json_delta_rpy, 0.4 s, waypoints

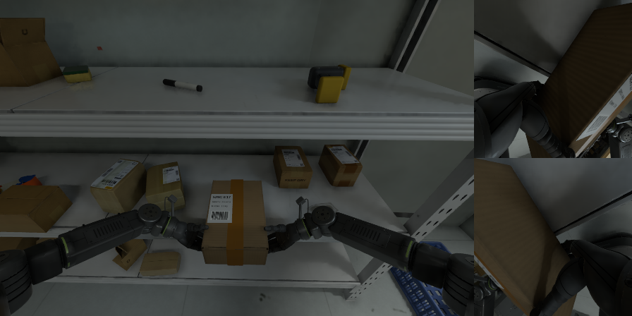R 469 -76 718, -19 97 13, 16 16 -97, 81, tips 12 -17 100, 18 100 96, 3 96 103, -11 94 101, -24 88 86. L 472 82 722, -21 -97 13, -15 16 97, 81, tips 11 15 100, 17 -103 94, 3 -99 100, -11 -97 99, -24 -94 81. Base. Head 0 37. Camera 141 0 1274, 80 0 -60, 0 -100 0

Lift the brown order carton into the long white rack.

{"right": {"position": {"x": -0.6, "y": 5.1, "z": 0.7}, "rotation": {"roll": 0.4, "pitch": 0.3, "yaw": 0.0}, "thumb": {"thumb_x": -0.1, "thumb_y": 12.9, "thumb_z": 3.9}, "index": {"index_x": 0.2, "index_y": -1.3, "index_z": 1.2}, "middle": {"middle_x": 0.1, "middle_y": -9.1, "middle_z": 2.0}, "ring": {"ring_x": 0.1, "ring_y": -5.9, "ring_z": 2.0}, "little": {"little_x": -0.7, "little_y": 0.2, "little_z": -0.2}}, "left": {"position": {"x": -0.9, "y": -5.2, "z": 1.4}, "rotation": {"roll": -0.6, "pitch": 0.1, "yaw": 0.0}, "thumb": {"thumb_x": 1.6, "thumb_y": -21.5, "thumb_z": 5.3}, "index": {"index_x": 0.4, "index_y": 4.3, "index_z": 2.7}, "middle": {"middle_x": 0.2, "middle_y": 15.5, "middle_z": 3.6}, "ring": {"ring_x": 0.8, "ring_y": 7.6, "ring_z": 3.0}, "little": {"little_x": 0.4, "little_y": -1.2, "little_z": -1.1}}, "base": {"forward": 0.5, "left": 0.1, "turn_left": 0.0}}
